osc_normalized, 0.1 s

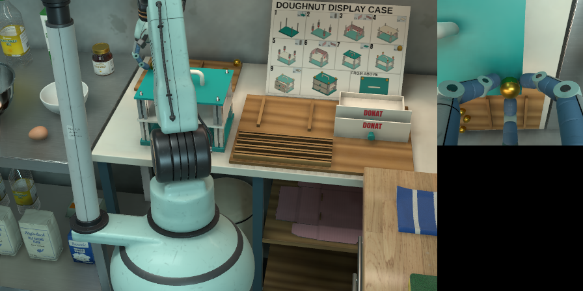R 479 197 183, 0 1 -100, 52 85 1, 29, tips 0 -23 146, 20 11 146, -20 12 146. Base. Camera -1022 -283 1088, 77 15 -61, 17 -99 -3

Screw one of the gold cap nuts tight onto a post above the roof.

[0.000, 0.000, 0.000, 0.000, 0.000, 0.000, 0.62, 0.000, 0.013, 0.000, -0.013, -0.007, 0.000, 0.015, -0.008, 0.000, 0.000, 0.000, 0.000]
